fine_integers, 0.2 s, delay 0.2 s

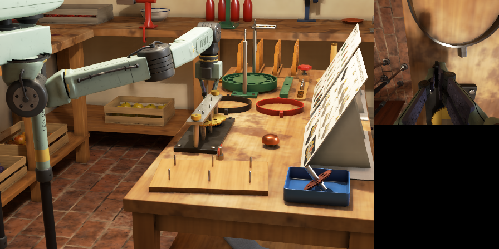R 438 604 45, 0 0 -100, 94 34 0, 5. Base. Camera 1512 -1152 603, -53 80 -29, 84 55 -1
43777,60435,4494,-18052,-25699,-17,520,0,0,0

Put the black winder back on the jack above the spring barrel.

42815,53824,10357,-18054,-25693,18,47,-17,-18,0
